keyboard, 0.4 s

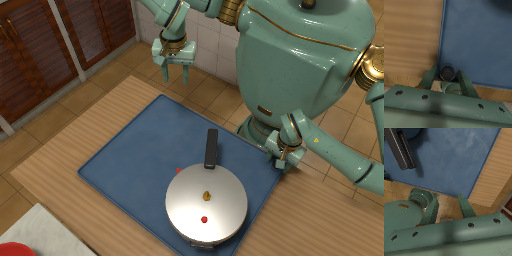R -45 587 616, 0 100 0, -99 0 12, 46. L 283 814 456, 1 100 0, -77 0 64, 52. Base. Camera 846, 0 80 59, 100 0 0

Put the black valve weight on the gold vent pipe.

L> f1 x52
